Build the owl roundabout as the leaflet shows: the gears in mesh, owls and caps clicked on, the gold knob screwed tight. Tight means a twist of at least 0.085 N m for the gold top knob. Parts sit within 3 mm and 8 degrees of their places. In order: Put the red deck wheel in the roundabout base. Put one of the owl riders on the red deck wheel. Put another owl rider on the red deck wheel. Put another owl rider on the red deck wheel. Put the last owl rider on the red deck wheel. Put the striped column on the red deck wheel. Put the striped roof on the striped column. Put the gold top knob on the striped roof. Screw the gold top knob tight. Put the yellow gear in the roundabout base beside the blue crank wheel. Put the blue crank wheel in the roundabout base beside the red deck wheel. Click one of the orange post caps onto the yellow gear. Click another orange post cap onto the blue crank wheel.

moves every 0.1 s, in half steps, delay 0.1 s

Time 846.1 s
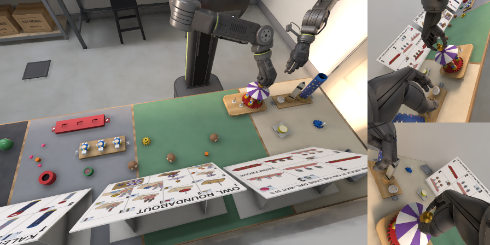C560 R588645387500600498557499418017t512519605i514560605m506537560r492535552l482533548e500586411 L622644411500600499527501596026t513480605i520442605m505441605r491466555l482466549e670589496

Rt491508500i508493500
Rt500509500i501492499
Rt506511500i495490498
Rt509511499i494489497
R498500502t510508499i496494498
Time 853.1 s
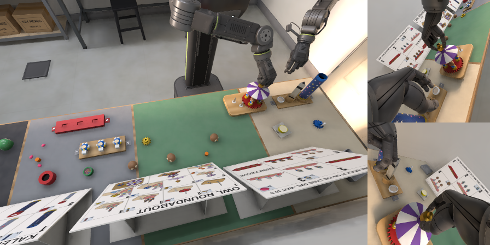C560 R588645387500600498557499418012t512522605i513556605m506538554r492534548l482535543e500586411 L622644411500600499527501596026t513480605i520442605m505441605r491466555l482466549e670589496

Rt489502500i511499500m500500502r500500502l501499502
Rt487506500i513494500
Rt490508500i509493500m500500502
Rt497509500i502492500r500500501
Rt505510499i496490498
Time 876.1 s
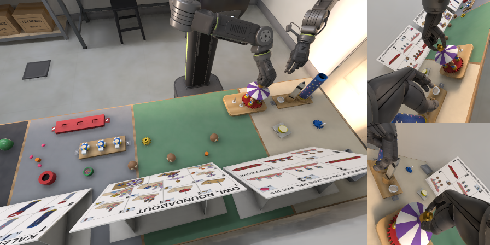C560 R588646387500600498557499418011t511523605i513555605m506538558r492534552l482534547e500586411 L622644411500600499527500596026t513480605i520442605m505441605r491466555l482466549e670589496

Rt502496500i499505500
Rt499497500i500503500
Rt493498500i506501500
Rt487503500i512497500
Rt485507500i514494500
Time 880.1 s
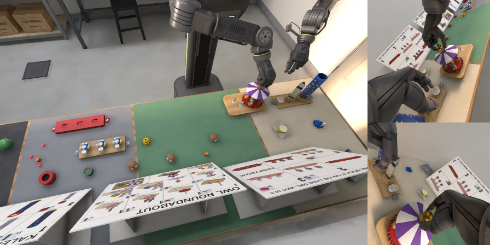C560 R588646387500600499557499418013t512522605i512556605m506538558r492534552l482534547e500586411 L622644411500600499527500596026t513480605i520442605m505441605r491466555l482466549e670589496

Rt498497500i502504500
Rt492499500i508501500
Rt486504500i513496500
Rt486507500i513493500
Rt492508500i507492500
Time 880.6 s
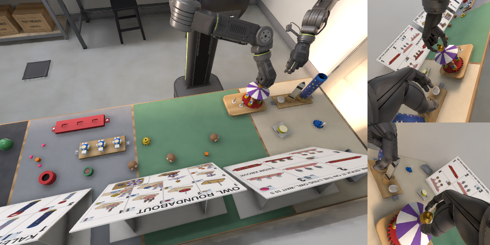C560 R588646387500600498557499418015t502521605i523558606m506538558r492534552l482534547e500586411 L622644411500600499527501596026t513480605i520442605m505441605r491466555l482466549e670589496

Rt501510500i500491499
Rt508511500i495490498
Rt509511499i494490497
Rt510507500i496494498
Rt509506499i495494498
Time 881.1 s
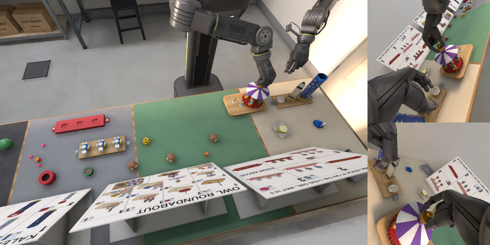C560 R588646387500600498557499418003t500529605i524549605m506538558r492534552l482534547e500586411 L622644411500600499527501596026t513480605i520442605m505441605r491466555l482466549e670589496

Rt510506499
Rt510507498i494495497
Rt510508498i494494497
Rt511509497i494494497
Rt511510497i495492497
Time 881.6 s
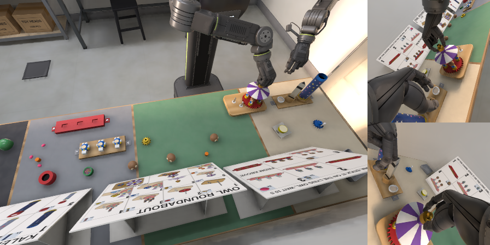C560 R588646387500600499557499418008t504525605i519553605m506538558r492534552l482534547e500586411 L622644411500600499527500596026t513480605i520442605m505441605r491466555l482466549e670589496

Ri497491498
Rt508511497
Rt503499500i498502500
Rt502496500i498505500
Rt500496500i500505500
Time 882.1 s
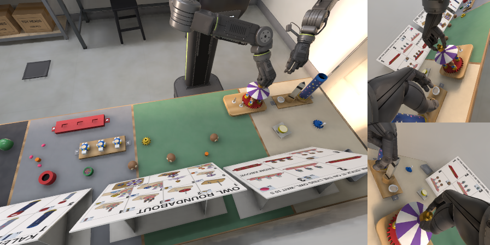C560 R588646387500600498557499418013t513522605i513557606m506538558r492534552l482534547e500586411 L622644411500600499527501596026t513480605i520442605m505441605r491466555l482466549e670589496

Rt494498500i505503500
Rt488502500i511498500
Rt485506500i514494500
Rt489508499i510492499
Rt497509499i503492499
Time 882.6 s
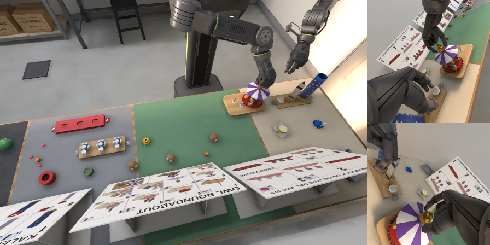C560 R588646387500600498557499418014t502521605i523558606m506538558r492534552l482534547e500586411 L622644411500600499527501596026t513480605i520442605m505441605r491466555l482466549e670589496

Rt505510499i496490498
Rt509511500i494489498
Rt510507500i495493498
Rt510506500i496494498
Rt510506499i495495497
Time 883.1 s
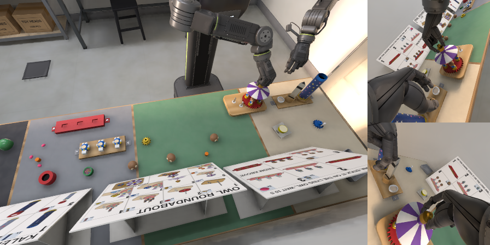C560 R588646387500600498557499418003t500528605i524549605m506538558r492534552l482534547e500586411 L622644411500600499527501596026t513480605i520442605m505441605r491466555l482466549e670589496

Rt510507498i495495497
R498500502t511508498i494494497
Rt511508497i494494497
Rt511509497i495493497
Rt510510497i496492498
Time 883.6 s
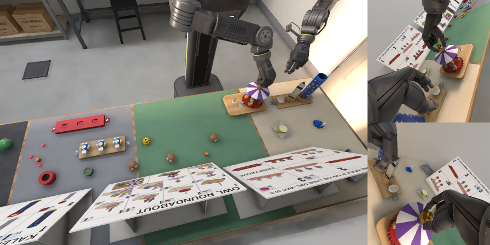C560 R588646387500600498557499418009t506524605i518554605m506538558r492534552l482534547e500586411 L622644411500600499527500596026t513480605i520442605m505441605r491466555l482466549e670589496

hold
Rt504499500i498501500
Rt502496500i499504500
Rt502495500i499505500
Rt497497500i503503500
